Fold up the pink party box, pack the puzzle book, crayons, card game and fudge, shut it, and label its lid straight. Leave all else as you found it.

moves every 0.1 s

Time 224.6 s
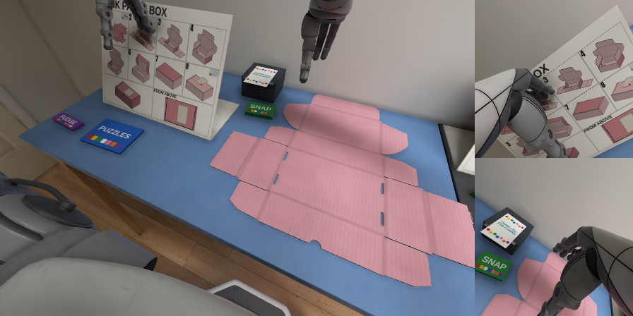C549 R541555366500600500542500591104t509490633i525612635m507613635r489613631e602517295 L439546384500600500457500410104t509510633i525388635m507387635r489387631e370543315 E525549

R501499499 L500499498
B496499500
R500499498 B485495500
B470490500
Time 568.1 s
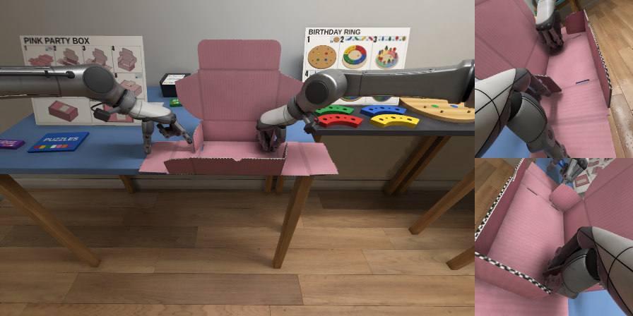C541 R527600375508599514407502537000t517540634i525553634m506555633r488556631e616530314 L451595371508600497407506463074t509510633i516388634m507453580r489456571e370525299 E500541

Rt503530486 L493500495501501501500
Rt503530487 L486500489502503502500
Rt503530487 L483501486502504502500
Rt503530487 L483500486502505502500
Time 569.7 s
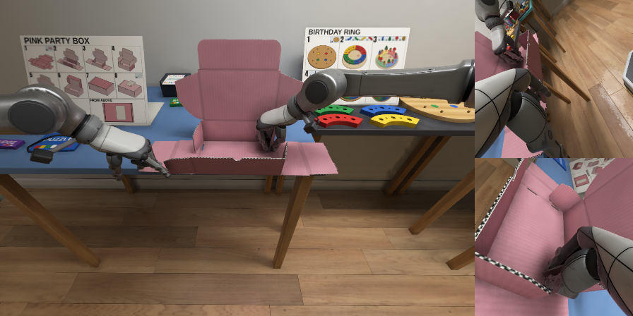C541 R527599375508599514407502537000t517541634i525553634m506555633r489556631e616530315 L442597342499600510401500486074t509510633i516388634m507453580r489456571e357524276 E500541

Rt503530486 L512502501
Rt503530486 L504500500
Rt503530486
Rt503530486
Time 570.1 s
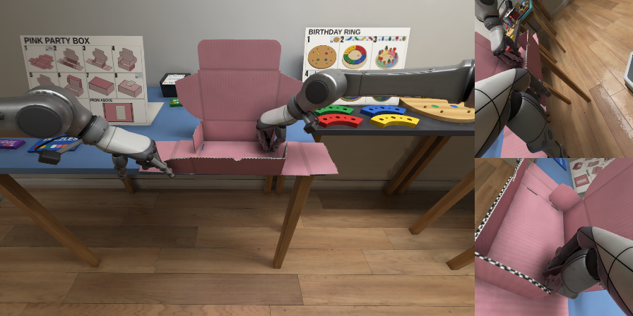C541 R527599375508599514407502537000t517541634i525553634m506555633r489556631e616530315 L444597342499599510401501486074t509510633i516388634m507453580r489456571e358524278 E500541

Rt503530486
Rt503530486
Rt503530487
Rt503530487
Rt503530486 L500499502
Rt503530486 L498498507
Rt503530486 L497497512
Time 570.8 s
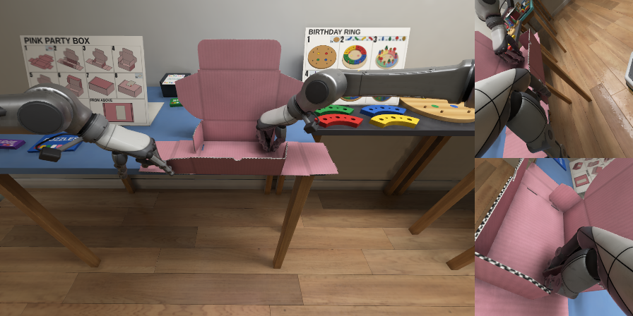C541 R527599375508599514407502537000t517540634i525553634m506555633r489556631e616530315 L443597344499599510401501486074t509510633i516388634m507453580r489456571e358525278 E500541

Rt503530486 L499496514500498500500
Rt503530486 L501496515500496500500
Rt503530486 L504496516500495500500e506497511
Rt503530487 L506496516499495499500
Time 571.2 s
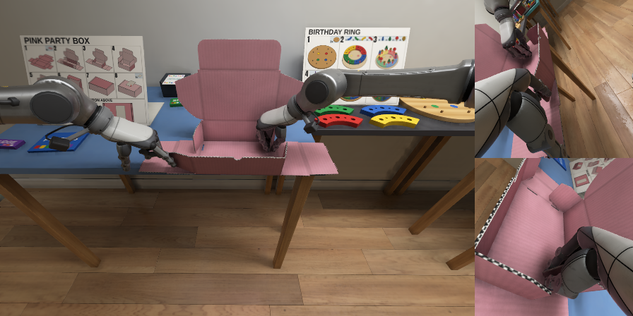C541 R527600375508599514407502537000t517541634i525553634m506555633r489556631e616530315 L443596351499600509402501481074t509510633i517388634m507453580r489456571e360524282 E500541

Rt503530487 L508496515499495498500
Rt503530487 L510497513500495497500
Rt503530486 L511497512500495497500
Rt503530486 L514498510500496497500
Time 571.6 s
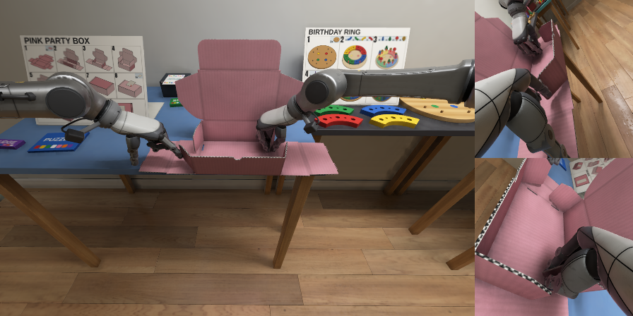C541 R527600375508599514407502537000t517540634i525553634m506555633r489556631e616530315 L448594356503600508404505474073t509510633i517389634m507453580r489456571e363524286 E500541

Rt503530486 L516498509499496497500
Rt503530486 L517499508498495497500
Rt503530486 L518499506497495498500i500500499
Rt503530486 L519500503497496498500i500501500
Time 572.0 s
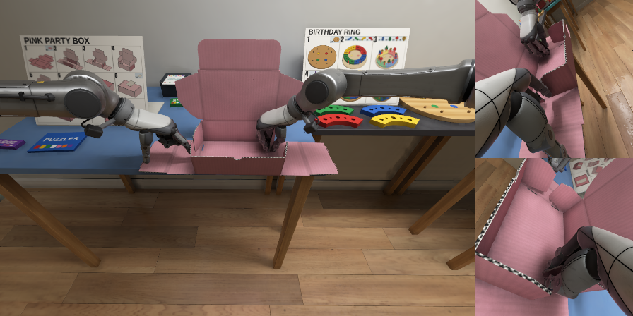C541 R527600375508599514407502537000t517541634i525553634m506555633r489556631e616530314 L455594359506600504406507467072t509510633i516391634m507453580r489456571e366525292 E500541

Rt503530486 L520500502497498498500e511498514
Rt503530487 L520501501496500498500i500501501e512498515
Rt503530486 L519501498496500499500i500503501
Rt503530487 L517500495497500499500i500503501
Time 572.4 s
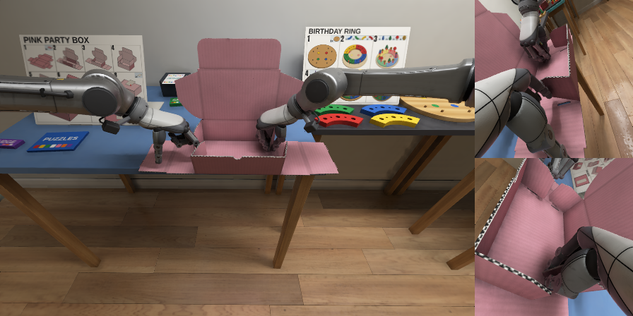C541 R527599375508599514407502537000t517540634i525553634m506555633r489556631e616530314 L463594359508600499406507466071t509510633i516393635m507453580r489456571e370523297 E500541

Rt503530486 L515501493i500503501
Rt503530486 L513501493
Rt503530486 L511502492i501502500
Rt503530486 L510502492i501501500
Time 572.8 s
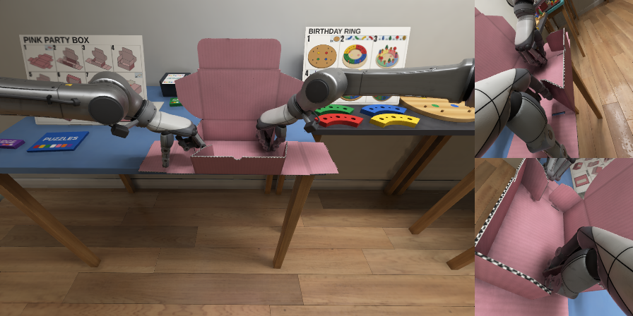C541 R527599375508599514407502537000t517541634i525553634m506555633r489556631e616530314 L468595356509600498406507466069t509510633i516397636m507453580r489456571e372523299 E500541

Rt503530487 L510501493i501499500
Rt503530487 L509501494i501499500
Rt503530486 L506501494
Rt503530486 L504501495
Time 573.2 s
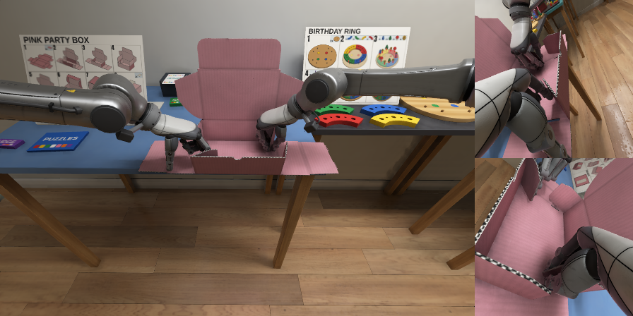C541 R527599375508599514407502537000t517540634i525553634m506555633r489556631e616530314 L471595353509600498406507466069t509510633i517396636m507453580r489456571e373523300 E500541

Rt503530486 L503501498
Rt503530486 L500501501
Rt503530486 L495501507
Rt503530487 L491500511
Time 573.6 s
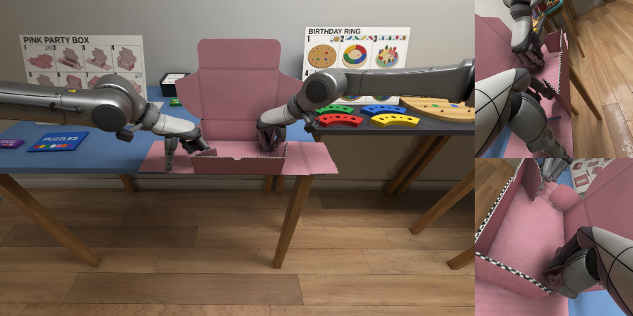C541 R527599375508599514407502537000t517541634i525553634m506555633r489556631e616530314 L470596355509600498406508466070t509510633i517396636m507453580r489456571e373523300 E500541

Rt503530487 L488501513
Rt503530486 L485501513
Rt503530486 L483501510501500501500e496501497
Rt503530486 L483500507502500501500i500495499e495499494
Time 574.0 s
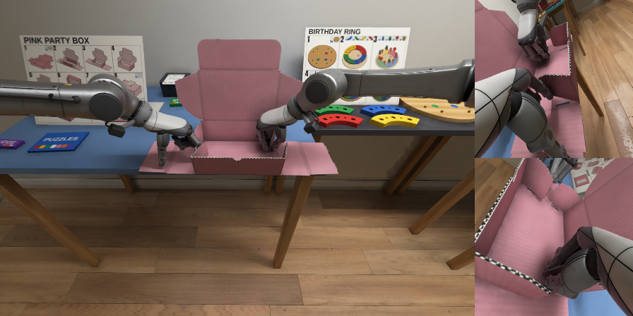C541 R527600375508599514407502537000t517540634i525553634m506555633r489556631e616530314 L463597360508600499406508466070t509510633i517396636m507453580r489456571e371525299 E500541

Rt503530486 L483500504503500501500i499493498
Rt503530486 L483501501504500502500i499493498
R502510499t503530487 L483500498504499502500
Rt503530486 L482499495504499502500i500498500
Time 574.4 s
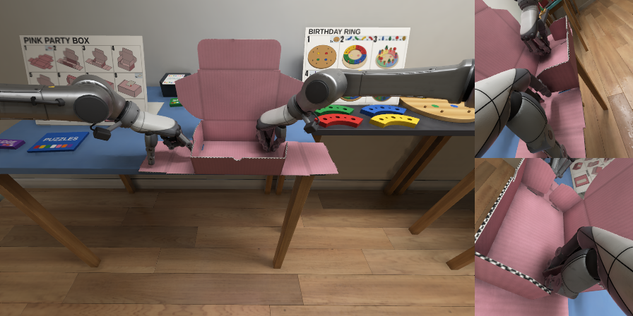C541 R527599375508599514407502537000t517540634i525553634m506555633r489556631e616530314 L455596360506600505406508466074t509510633i516388634m507453580r489456571e367525294 E500541

Rt503530486 L481498491504500503500
Rt503530486 L484498490503500504500
Rt503530486 L492499494
Rt503530486
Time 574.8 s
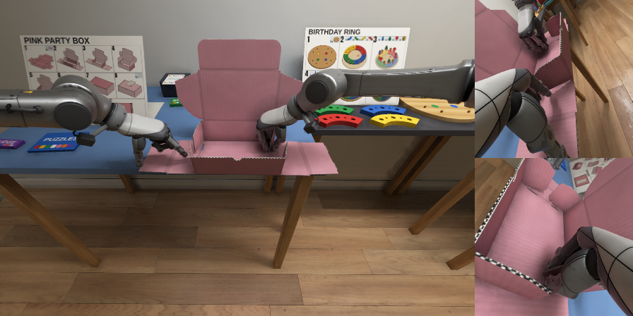C541 R527599375508599514407502537000t517540634i525553634m506555633r489556631e616530315 L449596358503600508406505466074t509510633i516388634m507453580r489456571e363524288 E500541

Rt503530486 L501500500
Rt503530486
Rt503530486
Rt503530486
Rt503530486
Rt503530486
Rt503530486
Rt503530486
Rt503530486
Rt503530486
Rt503530486
Rt503530486
Rt503530486
Rt503530486
Rt503530486
Rt503530486
Rt503530486
Rt503530486
Rt503530486
Rt503530486
Rt503530486
Rt503530486
Rt503530486
Rt503530486
Rt503530486
Rt503530486
Rt503530486
Rt503530486
Rt503530486
Rt503530486
Rt503530486
Rt503530486
Rt503530486
Rt503530486
Rt503530486
Rt503530486
Rt503530486
Rt503530486
Rt503530486
Rt503530486
Rt503530486
Rt503530486
Rt503530486
Rt503530486
Rt503530486
Rt503530486
Rt503530486
Rt503530486
Rt503530486
Rt503530486
Rt503530486
Rt503530486
Rt503530486
Rt503530486
Rt503530486
Rt503530486
Rt503530486
Rt503530486
Rt503530486
Rt503530486
Rt503530486
Rt503530486
Rt503530486
Rt503530486
Rt503530486
Rt503530486
Rt503530486
Rt503530486
Rt503530486
Rt503530486
Rt503530486
Rt503530486
Rt503530486
Rt503530486
Rt503530486
Rt503530486
Rt503530486
Rt503530486
Rt503530486
Rt503530486
Rt503530486
Rt503530486
Rt503530486
Rt503530486
Rt503530486
Rt503530486
Rt503530486
Rt503530486
Rt503530486
Rt503530486
Rt503530486
Rt503530486
Rt503530486
Rt503530486
Rt503530486
Rt503530486
Rt503530486
Rt503530486
Rt503530486
Rt503530486
Rt503530486
Rt503530486
Rt503530486
Rt503530486
Rt503530486
Rt503530486
Rt503530486
Rt503530486
Rt503530486
Rt503530486
Rt503530486
Rt503530486 Li501500500m500500501
Rt503530486 Li503500500m499499514r500501506
Rt503530486 Li506500501m498484538r499497530
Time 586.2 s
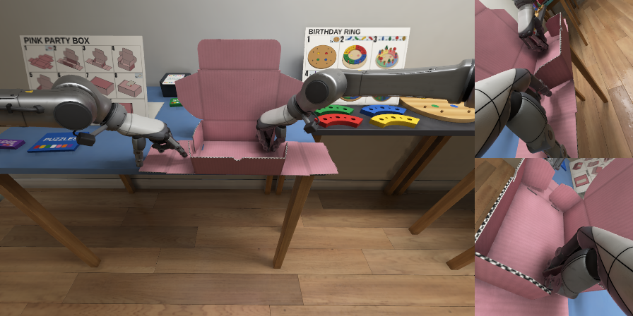C541 R527599375508599514407502537000t517540634i525553634m506555633r489556631e616530314 L449596358503600508406505466073t509510633i518388634m506453590r489458576e363524288 E500541

Rt503530486 Li507500501m499451550r498467555
Rt503530486 Lm501439537r499436550
Rt503530486 Li503500500m502453514r501437526
Rt503530486 Lm501478501r501469505
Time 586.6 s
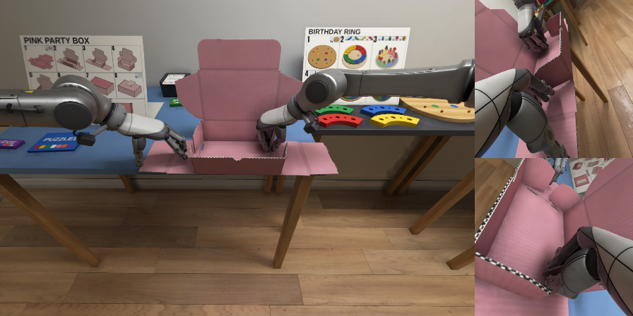C541 R527599375508599514407502537000t517540634i525553634m506555633r489556631e616530314 L449596358503600508406505466104t509510633i525390636m507391635r488395633e363524288 E500541

Rt503530486 Lr501486498
Rt503530486
Rt503530486 Li500497499e499505501
Rt503530486 Le495516501
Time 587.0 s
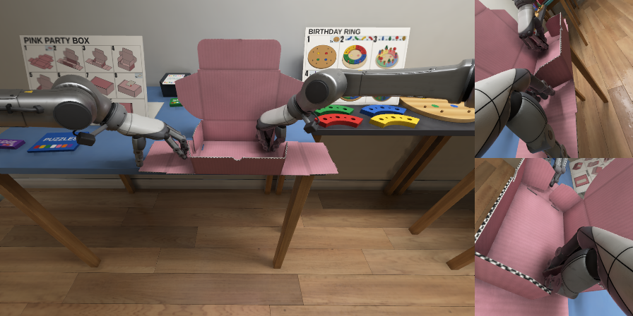C541 R527599375508599514407502537000t517540634i525553634m506555633r489556631e616530314 L449596358503600508406505466104t509510633i525390636m506388635r489387631e363525288 E500541

Rt503530486 Le493524501
Rt503530486 Le493527501
Rt503530486m500495498 Le494529502
Rt503530486 Le495529502
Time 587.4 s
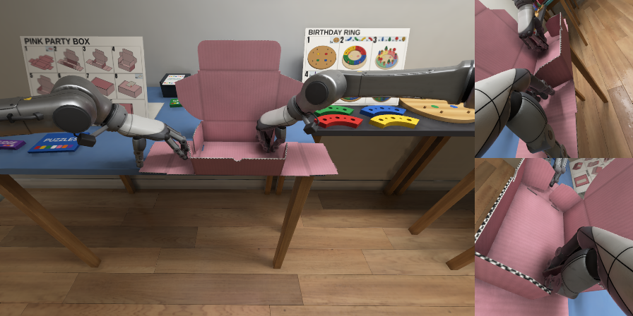C541 R527600375508599514407502537000t517540634i525553634m506555633r489556631e616531315 L449597357503600508406505466104t509510633i525389635m506388635r489387631e360537288 E500541

Rt503530486 Le497530502
Rt503530486 Le498533503
Rt503530486 Le499534503
Rt503530486 Le500535504
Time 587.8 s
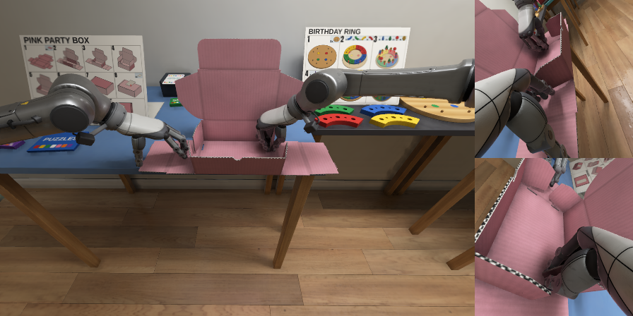C541 R527598375507599514407502537000t517540634i525552634m506555633r489556631e616529315 L449595358503600508406505466104t509510633i525389635m506388635r489387631e359548288 E500541

Rt503530486 Le503539505
R502509499t503530486 Le505540505
Rt503530486 Le508544506
Rt503530486 Le512545508
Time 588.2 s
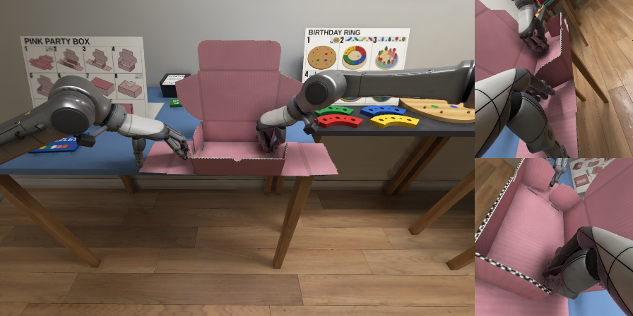C541 R527600375508599514407502537000t517540634i525553634m506555634r489556631e616530315 L449596358503600508406506466104t509510633i525389635m506388635r489387631e360567290 E500541

R502510499t503530486 Le515546509
Rt503530486 L496498497501500499500e510536501
Rt503530486 L487496491501501496500e496517485
R502509499t503530486 L479494488501501494500e486504474
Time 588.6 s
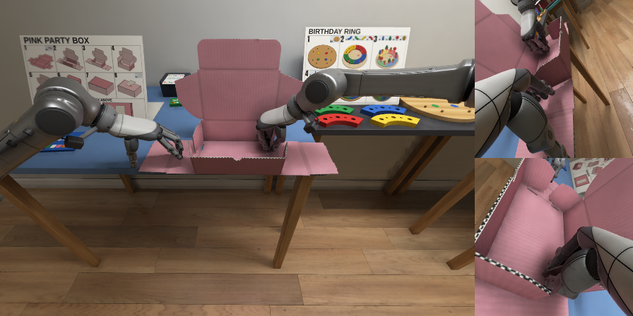C541 R527600375508599514407502537000t517540634i525553634m506555634r489556631e616530314 L445595355508599510406510467104t509510633i525389635m506388635r489387631e362581288 E500541

Rt503530486 L476494487500500492500
Rt503530486 L477497488501499491500
Rt503530486 L481501488502498491500
Rt503530486 L484504489503498490500
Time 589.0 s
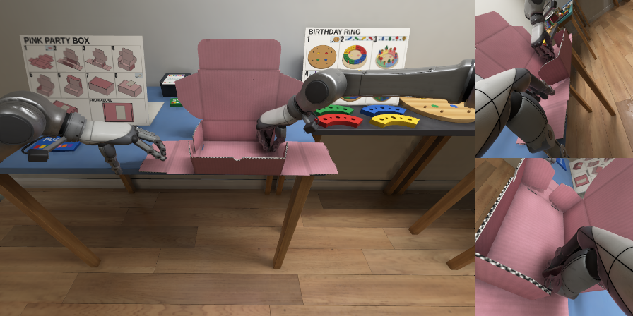C541 R527599375508599514407502537000t517540634i525553634m506555634r489556631e616530315 L436594350521597513409524465104t509510633i525389635m506388635r489387631e356582273 E500541

Rt503530486 L486506490503498490500
Rt503530486 L485508490503497490500
Rt503530486 L484508489504497489500
Rt503530486 L483508488504497488500
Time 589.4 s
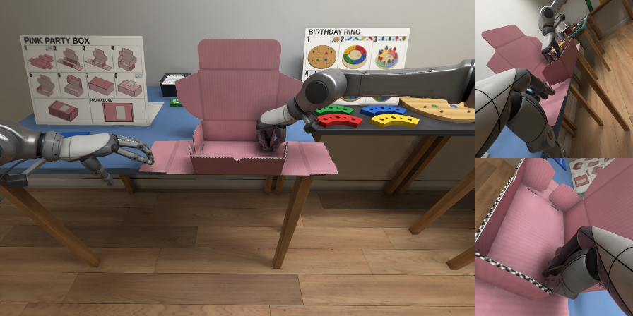C541 R527599375508599514407502537000t517540634i525552634m506555634r489556631e616530315 L430597346537591520417542464104t509510633i525389635m506388635r489387631e353590258 E500541

Rt503530486 L484507487504496488500
Rt503530486 L486508487504496488500
Rt503530486 L489510488504497488500
Rt503530486 L494513490505497488500
